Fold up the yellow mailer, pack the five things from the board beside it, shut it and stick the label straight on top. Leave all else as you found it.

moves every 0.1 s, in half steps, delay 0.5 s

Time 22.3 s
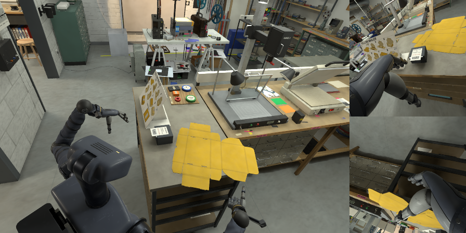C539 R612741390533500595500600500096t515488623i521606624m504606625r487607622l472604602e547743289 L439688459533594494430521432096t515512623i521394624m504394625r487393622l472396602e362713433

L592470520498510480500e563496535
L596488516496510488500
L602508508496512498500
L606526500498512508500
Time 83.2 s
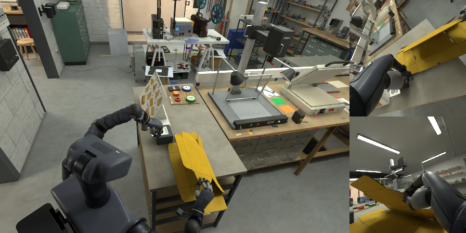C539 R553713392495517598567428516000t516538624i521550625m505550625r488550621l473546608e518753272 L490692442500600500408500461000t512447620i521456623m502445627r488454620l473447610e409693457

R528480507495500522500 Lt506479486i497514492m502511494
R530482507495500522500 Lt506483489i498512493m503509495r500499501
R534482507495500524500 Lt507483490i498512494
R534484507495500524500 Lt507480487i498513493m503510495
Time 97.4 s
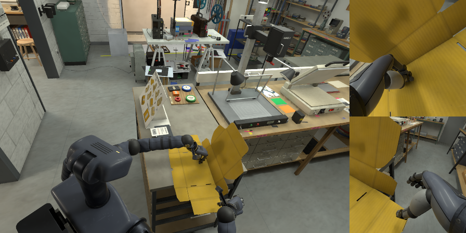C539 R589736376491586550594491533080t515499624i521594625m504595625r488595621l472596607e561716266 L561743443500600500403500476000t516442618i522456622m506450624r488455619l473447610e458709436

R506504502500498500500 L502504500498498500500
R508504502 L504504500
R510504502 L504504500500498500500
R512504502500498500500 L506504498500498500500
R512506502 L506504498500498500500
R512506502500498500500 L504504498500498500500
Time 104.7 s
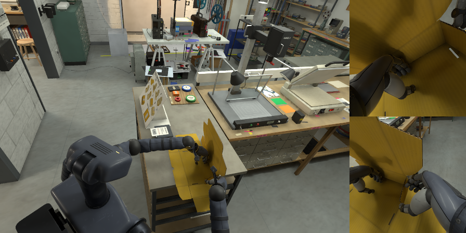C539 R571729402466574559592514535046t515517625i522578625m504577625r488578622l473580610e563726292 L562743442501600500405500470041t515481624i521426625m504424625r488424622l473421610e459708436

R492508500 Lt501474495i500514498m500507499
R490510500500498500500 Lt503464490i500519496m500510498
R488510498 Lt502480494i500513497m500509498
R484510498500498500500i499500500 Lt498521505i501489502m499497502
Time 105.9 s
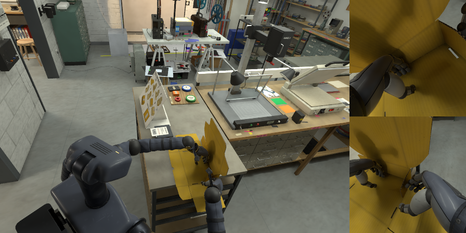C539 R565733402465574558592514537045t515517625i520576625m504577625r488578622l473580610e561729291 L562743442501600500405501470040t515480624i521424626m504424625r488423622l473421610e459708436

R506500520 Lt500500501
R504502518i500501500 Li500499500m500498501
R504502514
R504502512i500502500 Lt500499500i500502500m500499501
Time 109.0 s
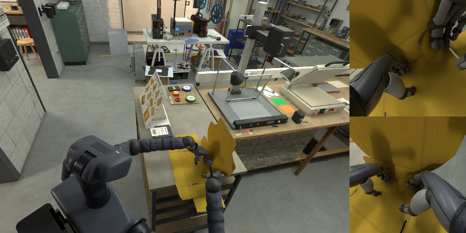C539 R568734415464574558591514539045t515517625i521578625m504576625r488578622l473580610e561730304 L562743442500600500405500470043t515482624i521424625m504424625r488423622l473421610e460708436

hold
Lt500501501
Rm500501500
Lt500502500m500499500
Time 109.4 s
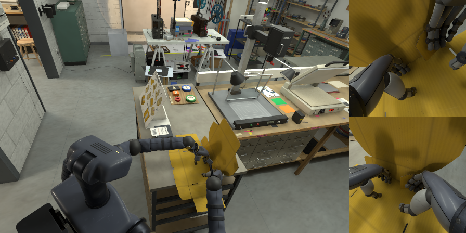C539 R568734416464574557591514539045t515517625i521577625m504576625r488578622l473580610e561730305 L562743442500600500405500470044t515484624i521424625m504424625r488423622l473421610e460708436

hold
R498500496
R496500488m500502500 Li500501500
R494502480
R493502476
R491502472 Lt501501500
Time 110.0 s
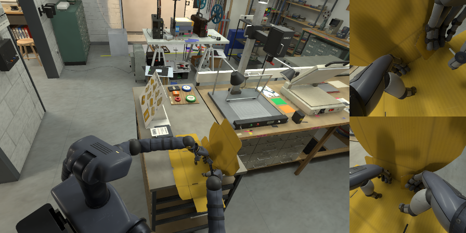C539 R568734416464574557591514539045t515517625i521577625m504576625r488578622l473580610e561730306 L562743442500600500405500470044t515483625i521423625m504424625r488423622l473421610e460708436

R493500470m500499500
R495498470
R493498470
R493498470
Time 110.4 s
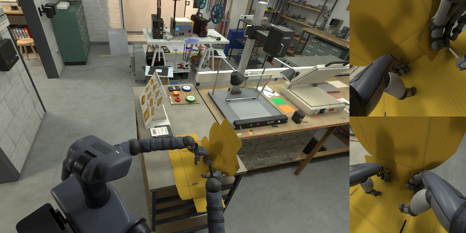C539 R567734412464574557591514539045t515517625i521576625m504578625r488578622l473580610e561730302 L562743442500600500405500470044t515483625i521424625m504424625r488423622l473421610e460708435

R495496470
R495494468
R495494468e505486464
R493492470
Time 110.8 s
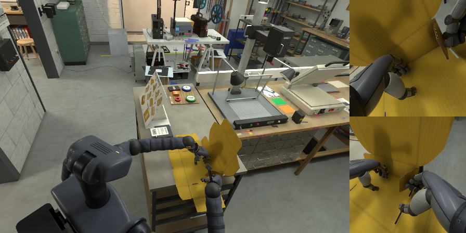C539 R565733406464574557591514539045t515517625i521576625m504577625r488578622l473580610e561730295 L562743442500600500405500470044t515483624i521424625m504424625r488423622l473421610e460708436

R491492472 Lt501500500
R491492474
R491492476
R494494480
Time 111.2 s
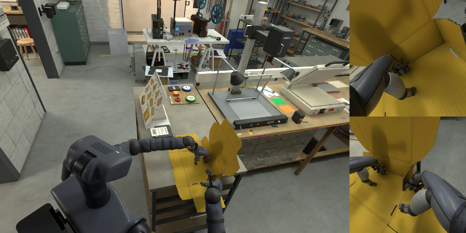C539 R564732398464574557591514539045t515517625i521576625m504577625r488578622l473580610e561728288 L562743442500600500405500470044t515483624i521424625m504424625r488423622l473421610e460708436

R496496486 Li499501500
R498498492
hold
hold
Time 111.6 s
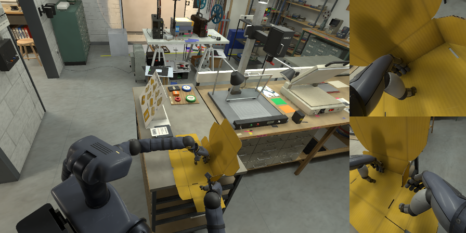C539 R562730393464574557591514539045t515517625i521576625m504577625r488578622l473580610e562726282 L562743442500600500405500470044t515483624i521424625m504424625r488423622l473421610e460708436

hold
R496500502500500496500 L500504502
R490498502502498490500i500501500 L498502502t501499500
R484498504502498482500 L498498504i501500500
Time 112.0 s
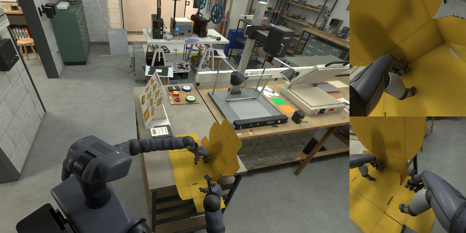C539 R562729391464574557591514539045t515517625i521576625m504577625r488578622l473580610e562725280 L562743442500600500405500470044t515483624i520424625m504424625r488423622l473421610e460708436

R480498504499498478500 L498494506500502500500
R476498505499498474500 L500490506500504500500
R472500505499498472500t500499500m500501500 L500488504500504500500
R472500507499498472500 L500490504500504500500t499500500
R472498505499498472500l500501500 L500492506500504500500
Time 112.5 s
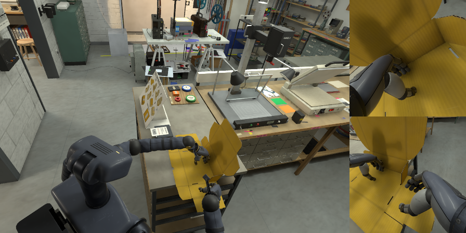C539 R560729391467575557591509540045t515517625i521577625m504577625r488578622l473580610e561725280 L562743442500600500405500470044t515483624i520424625m504424625r488423622l473421610e460708436

R472500505501498472500 L500492506500506500500
R472500507501498472500i500501500r500501500 L500494504500508500500
R474500505499498472500 L500496506500508500500
R474498505499498472500t500499500m500501500 L498498508500508500500
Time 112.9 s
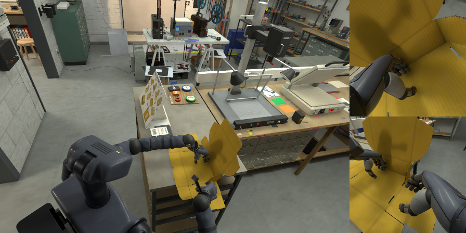C539 R556729392482581556591491541046t515516624i521577625m504577625r488578622l473580610e560728284 L562741443500600500404500473043t516482624i521424625m504423625r488423622l473421610e460707436

R472500507501498472500 L498498506500508498500
R472502507501498472500 L500498506500510498500
R472502507499498472500e490512520 L500498506500510500500
R472502505499498472500i500501500l500501500 L500498506500508500500
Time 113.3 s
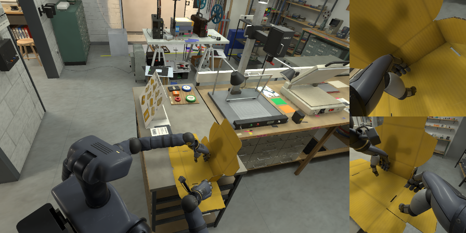C539 R550729393501583556585470543047t515516624i521578625m504578625r488579622l473581610e558732288 L562740445500600500402500478043t515482624i521424625m504423625r488423622l473421610e460706436

R474500505499498472500 L498500504500508500500
R474500505499498472500t500499500r500501500 L498502506500510500500
R474500507501498472500 L498500506500508500500
R472504507501498474500 L500500506500508500500
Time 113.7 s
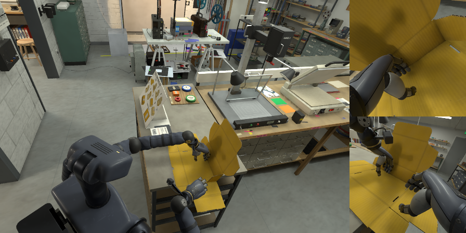C539 R545729394516581557578454543048t515515624i521578625m504579625r488579622l473581610e556735292 L562739446500600500401500484043t515482624i521424625m504423625r488423622l473421610e460705437

R468510507499498478500 L500500506500508500500
R466516507500500484500e482518520 L500502506500508500500
R460522509500500492500 L500504506500506500500
R458528511500500496500 L500506504500506500500
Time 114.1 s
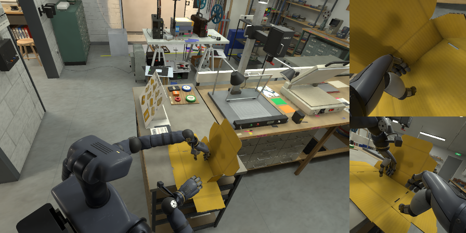C539 R540729395532576557565439545049t515515624i521579625m504579625r488579622l473582610e553739296 L562739447500600500400500491043t515482624i521424625m504423625r488423622l473421610e460705437

R462534511 L498508504500506500500
R468538509 L498510502500504500500
R476540507 L500510504500502500500
R484540504e492506496 L500510504
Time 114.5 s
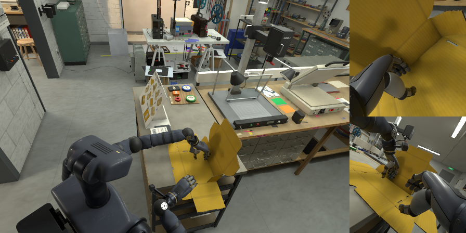C539 R534731397542570558555430545049t515515624i521579625m504579625r488580622l473582610e549743300 L562740448500600500400500496043t515482624i521424625m504423625r488423622l473421610e460704437

R492534502 L500508502
R496526500 L500508502
R496514500 L500508502500502500500
R498504500 L498510502
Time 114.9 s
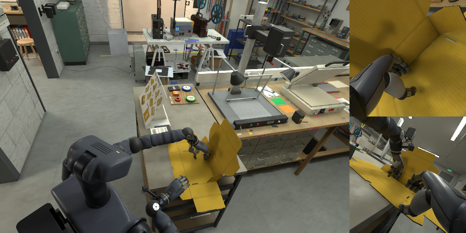C539 R526739399543570557555429545049t515515624i521579625m504579625r488580622l473582610e543748302 L562741449500600500400500500043t515482624i521424625m504423625r488423622l473421610e461705436

Li499499500
hold
hold
R506500504
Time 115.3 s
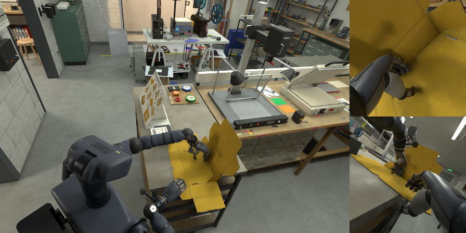C539 R524745399543570557555429545049t515515624i521579625m504579625r488580622l473582610e542748301 L562743450500600500400500500043t515483624i521424625m504424625r488423622l473421610e461705436

R508500508 L500510502
R512500510 Lt500501500
R514500510
R516500512
R516500512 Li501499500
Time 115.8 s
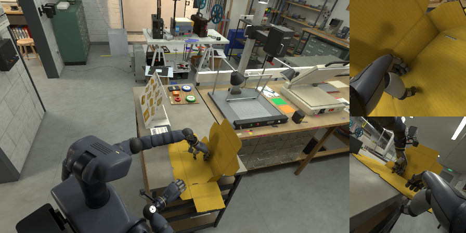C539 R524745400543570558555429545049t515515624i521579625m504579625r488580622l473582610e542748301 L562743450500600500400500501043t515482624i521424625m504423625r488423622l473421610e461705436

R516500512 Li501499501
R514498512 Lt500500501
R510494510498502502500
R504488506496504504500
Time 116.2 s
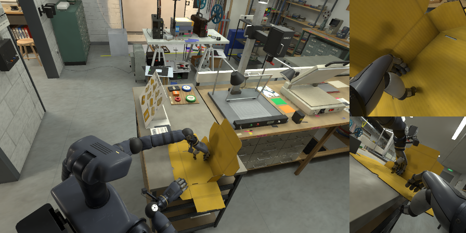C539 R527745402543570557555429545049t515515624i521579625m504579625r488580622l473582610e543747301 L562743450500600500400500501044t515483624i521424625m504424625r488423622l473421610e461705436

R500484504496506506500
R500480502496506504500
R500480502496506504500e499500524 Li500498500
R502478504496506506500
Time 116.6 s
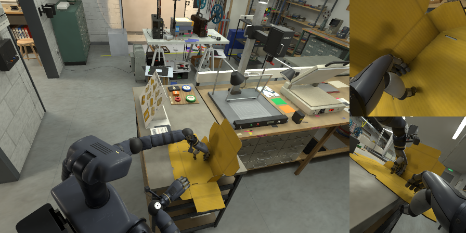C539 R530745404543570557555430545049t515515624i521579625m504579625r488580622l473582610e544747302 L562743450500600500400500501044t515483625i521424626m504423625r488423622l473421610e461705436

R504478506496506506500 Li500498499
R504478506496506504500t501504500 Lt500500499
R506478506496506504500 Li500501500
R508478508496508506500t502506500
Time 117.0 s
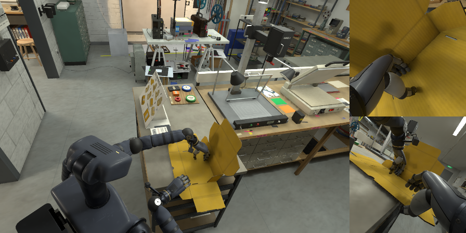C539 R530741404543573553560433544051t515513625i521579625m504579625r488580622l473582610e543747307 L562743450500600500400500501044t515483625i521424626m504423625r488423622l473421610e461705436

R508480510496508506500t503507500 L498516502
R510482510496506506500t503509499
R514482510496506506500t504510499 Lt501500501
R516482510498508508500t504510499 Lt501501501
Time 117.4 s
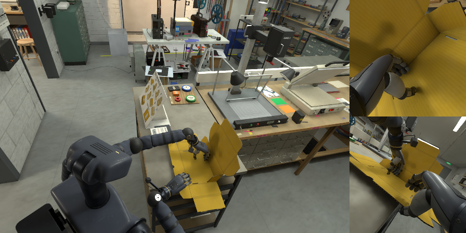C539 R531737405542576549564437543054t513510624i521579625m504579625r488580622l473582610e542747312 L562742450500600500400500501045t515483624i521423625m504423625r488423622l473421610e461705436

R516484510498508508500t504510500
R516486512496508506500 Lt502502501
R516486512496508506500t503510500
R516488512496506506500
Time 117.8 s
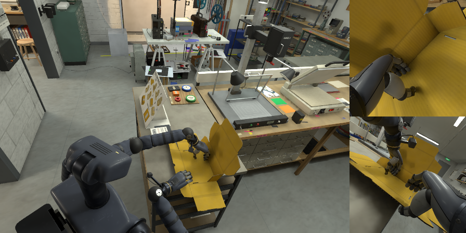C539 R532733406541579545569441542053t514511624i521579625m504579625r488580622l473582610e541747317 L562742450500600500400500501043t514482623i521424626m504423625r488423622l473421610e461704436

R516492508498506504500 Lt502504502
R514494508t504511499
R508496506500502502500e492502506 Lt503505501
hold
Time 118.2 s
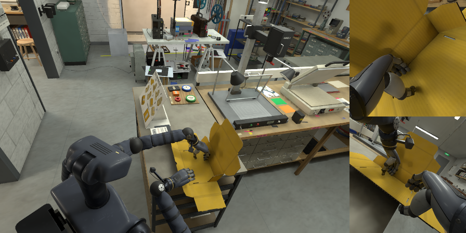C539 R535730407539583540574446539051t514513624i521579625m504579625r488580622l473582610e540746322 L562742450500600500400500501042t514481624i521424626m504423625r488423622l473421610e461704436

Lt503506500
hold
Rt504511499
R504500504t504511500 L498518500t503507501
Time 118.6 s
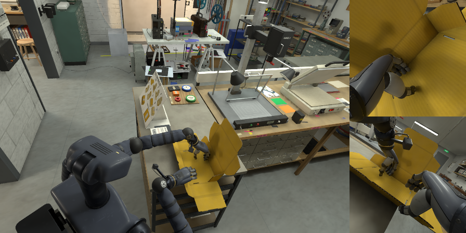C539 R537729408539584539576447538051t515513624i521579625m504579625r488580622l473582610e539746324 L562742450500600500400500501042t514480625i521424626m504423625r488423622l473421610e461704436

R504498506502502502500 L498520500t504507501
R506498508504502502500
R506498510506500504500
R506498510508500504500t503510499 L496518500
R506498510508500504500
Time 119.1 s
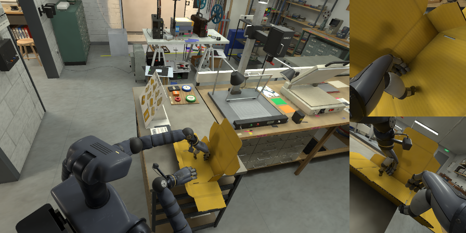C539 R537729408538584539576447538050t515514624i521579625m504579625r488580622l473582610e539746324 L562742450500600500400500501042t514481624i521424626m504423625r488423622l473421610e461705436

R508498510508498504500 Lt503507500
R508498510508496504500t502508498
R508498510508496504500 Lt503507500
R508498510506496504500
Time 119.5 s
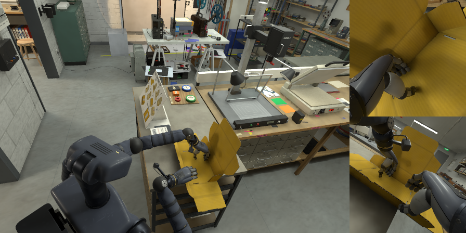C539 R538729409536583542577448536048t516516625i521579625m504579625r488580622l473582610e538747324 L562743450500600500400500501043t515482625i521424626m504423625r488423622l473421610e461705436

R508498512506496504500 Lt502506501
R506498512508496506500t503508499
R508498510508496506500t503507499 Lt501504501
R508498510508496504500t503507500 Li500501499
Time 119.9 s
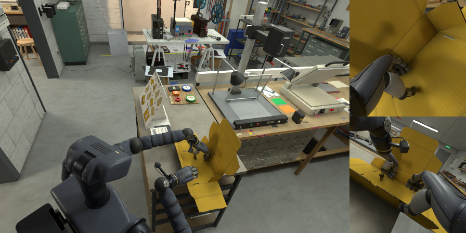C539 R538728410533582547578448535048t515516624i521579625m504579625r488580622l473582610e538747322 L562743450500600500400500501045t516483624i521423626m504423625r488423622l473421610e461705436

R508498510508494504500t503507500 Lt500504500
R510500512508494504500
R510500512508496504500 Lt500504500
R508500512506496504500 Li500499501
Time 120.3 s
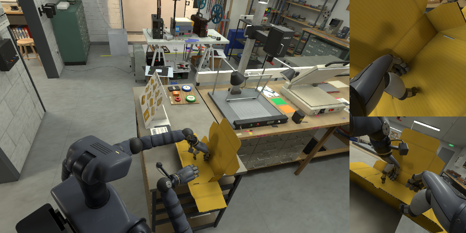C539 R539727412528580552579450535049t515515624i521579625m504579625r488580622l473582610e539747320 L562743450500600500400500501046t516484625i521423626m504423625r488423622l473421610e461705436

R508500510506496504500 Lt500503501
R510500510508496504500
R512500512508496506500t502507500
R512500512506496506500 L498516502t500503500
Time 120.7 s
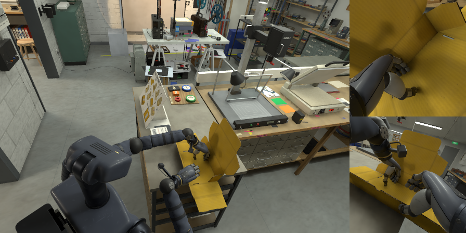C539 R540727414524578557579450536049t516515624i521579625m504579625r488580622l473582610e540748318 L562743450500600500400500501045t516484624i521424625m504423625r488423622l473421610e461705436

R514502512506498504500
R516502510504498504500t501508499 Lt499502500
R518502510e514492496
R522500507500500502500
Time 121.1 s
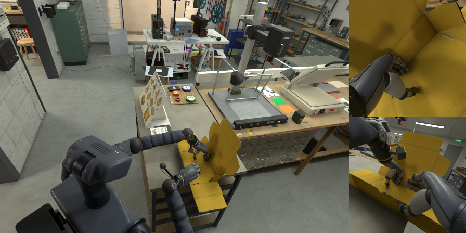C539 R541726416520576562579450536049t516515624i521579625m504579625r488580622l473582610e540748316 L562743449500600500400500501045t516484625i521424626m504423625r488423622l473421610e461705436

R522502507
R520504508498500504500
R518504506t501506499 Lt499501500
R514502506t501506500
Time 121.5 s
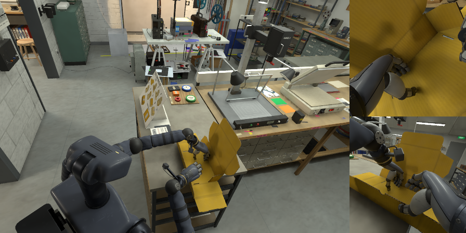C539 R543726418515575565580452536049t515515624i521579625m504579625r488580622l473582610e542747314 L562743449500600500400500501045t515484624i521424626m504423625r488423622l473421610e461705436

R510502504500502500500
R506504504t501506500
hold
Lt499500500
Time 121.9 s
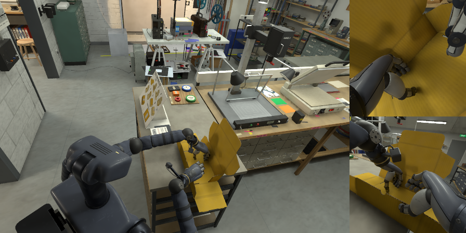C539 R546726418513575564581454537048t515516624i521579625m504579625r488580622l473582610e544746314 L562743449500600500400500501045t515484624i521424626m504423625r488423622l473421610e461705436

hold
R508504504t500506499
R510504504500500502500 Li500501499
R514504504498498502500
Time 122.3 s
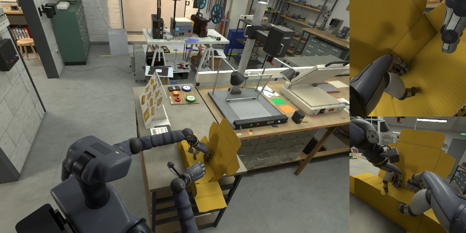C539 R547726419514575564581454537049t515515625i521579625m504579625r488580622l473582610e544745314 L562743449500600500400500501045t515484624i521423626m504423625r488423622l473421610e461705436

R518506506 Lm500501500
R518506506498500502500 Lt499500501i500499501
R518508506498500504500
R520508506
R520510508498500504500t500505500
R520510508 Lt499502500
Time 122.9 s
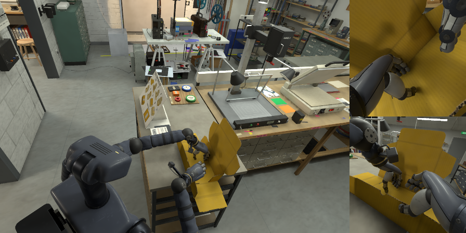C539 R549726419512576564581456538049t515515624i521579625m504579625r488580622l473582610e545745314 L562743449500600500400500501044t515483624i521425625m504423625r488423622l473421610e461705436

R518512508498502504500 Li500501500
R518512506498502504500 Lt500503500
R518514506498500504500
R518514506498500502500
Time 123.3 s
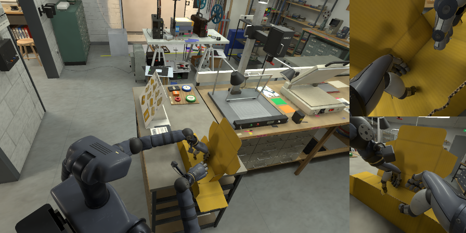C539 R551727419510577563582458538049t515515624i521579625m504579625r488580622l473582610e546744314 L562743449500600500400500501042t515481625i521423626m504424625r488423622l473421610e461705436

R518516506496500502500
R516516506496500504500 Lt500503500i501500499
R516518506498502504500
R516518506t499505500
